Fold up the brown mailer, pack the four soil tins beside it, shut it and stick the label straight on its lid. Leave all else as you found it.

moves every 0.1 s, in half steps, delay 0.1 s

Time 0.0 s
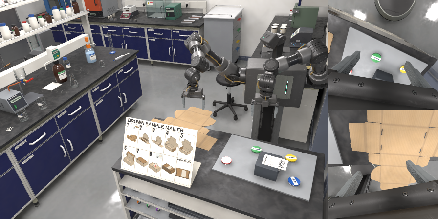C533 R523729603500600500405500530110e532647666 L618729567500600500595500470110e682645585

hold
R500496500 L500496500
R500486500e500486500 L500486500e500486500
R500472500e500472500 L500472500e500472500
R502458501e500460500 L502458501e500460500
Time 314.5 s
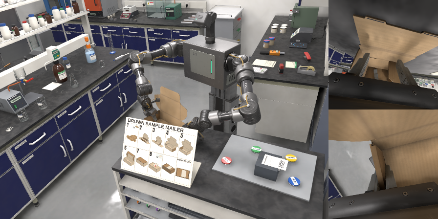C533 R457774645522594528567506426012e435674677 L501772593452571552427500432066e591705544

L535502489
L533502500e532490497
L530502512
L525500520
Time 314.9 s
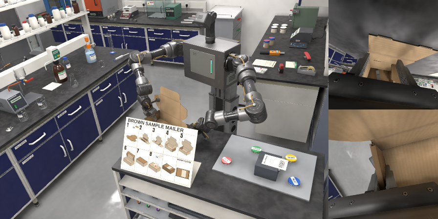C533 R457774645521594528567507426012e435674677 L508772592452571552427500432066e598703543

L521502525
L501502528
L484504529
L477504525
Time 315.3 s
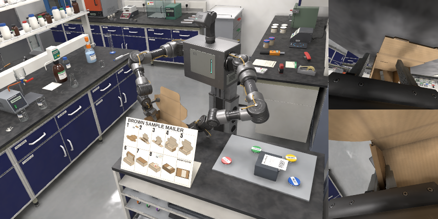C533 R457774645521594528567507426012e435674676 L511773598452571552427500432066e601704543

L478502518
L482500513
L488502508
L493502505
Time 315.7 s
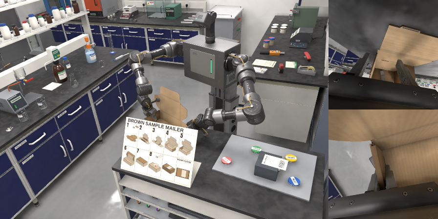C533 R457774645522594528567506426012e435674676 L507773601452571552426500432066e596706544

hold
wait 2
L497502497
L496502496
L493502496
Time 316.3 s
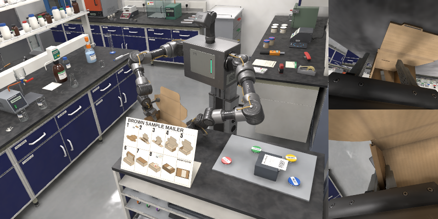C533 R457774645522594528567506426012e435674676 L507773602452571552427500432066e595706544

L491500495
L491500492
L490500490
L488502492
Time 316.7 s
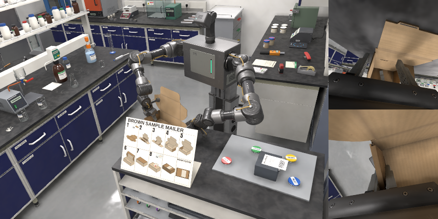C533 R457774645522594528567506426012e435674676 L505773601452571552427500432066e594706544

L488500492
L490500490
L488498492
L488500492
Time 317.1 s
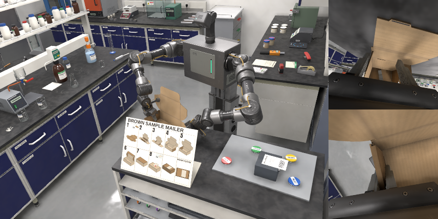C533 R457774645522594528567506426012e435674676 L504773599452571552427500432066e593706544

L486498492
L486500492
L486500495
L486500495
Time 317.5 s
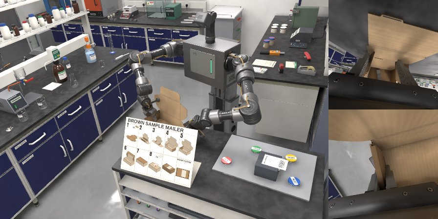C533 R457774645521594528567506426012e435674676 L501772598452571552426500432066e591705544

L484498496
L484498496
L486500498
L484500499
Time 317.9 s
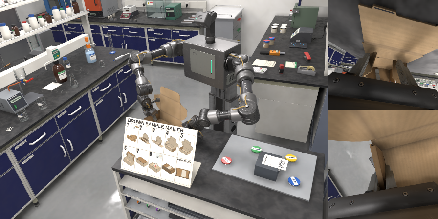C533 R457774645521594528567506426012e435674676 L499772597452571552426500432066e589705544

L486500501
L486500501
L487500502
L486500503
